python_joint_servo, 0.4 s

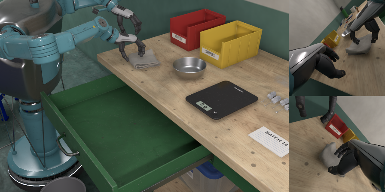R joints 122 36 -100 112 60 -51 59, 590 -46 194, 21 12 -97, 82 52 24, 47, tips 15 16 125, 21 78 126, 4 78 125. L joints 108 38 -72 126 53 -92 73, 544 100 243, 24 -4 -97, -96 14 -25, 44, tips 15 -17 125, 21 -76 125, 4 -77 125. Torso joints 163. Camera 928 -1336 846, -19 82 -55, 98 20 -4
right.servo_j([2.125, 0.631, -1.754, 1.949, 1.043, -0.881, 1.027])
right.gripper.move(0.047)
right.move_thumb(0.015, 0.016, 0.125)
right.move_index(0.021, 0.078, 0.126)
right.move_middle(0.004, 0.078, 0.125)
left.servo_j([1.880, 0.668, -1.256, 2.198, 0.917, -1.605, 1.280])
left.gripper.move(0.044)
left.move_thumb(0.015, -0.017, 0.125)
left.move_index(0.021, -0.076, 0.125)
left.move_middle(0.004, -0.077, 0.125)
torso.move(0.163)

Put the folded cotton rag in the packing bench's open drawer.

right.servo_j([2.079, 0.633, -1.764, 1.958, 0.976, -0.871, 1.057])
right.move_middle(0.004, 0.079, 0.125)
left.move_index(0.021, -0.076, 0.126)
